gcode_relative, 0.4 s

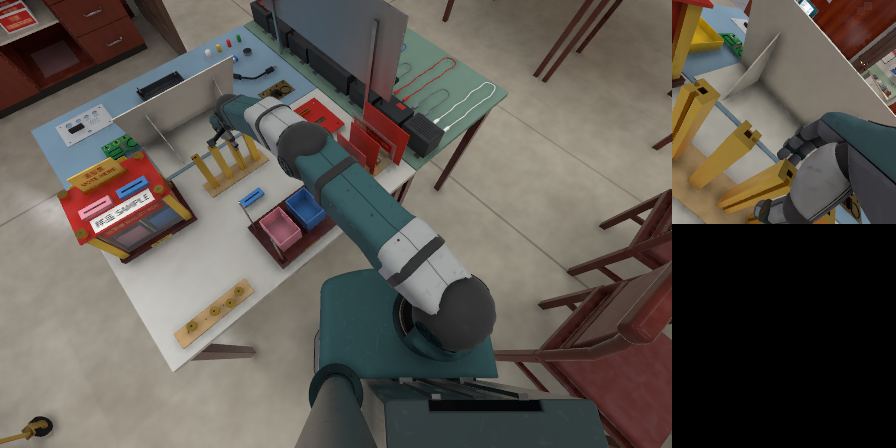R 637 521 958, 2 -2 -100, 73 68 0, 52, tips 15 14 124, 21 80 125, 4 80 125. Base. Head 0 66. Camera 0 173 1717, 41 0 -91, 0 -100 0

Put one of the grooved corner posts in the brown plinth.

G91 G1 X0.0 Y0.0 Z0.0 A0.0 B0.0 C0.0 S41.9
M100 (thumb) -0.1 5.3 0.0
M100 (index) 0.0 -5.4 -0.2
M100 (middle) -0.3 -4.7 0.2
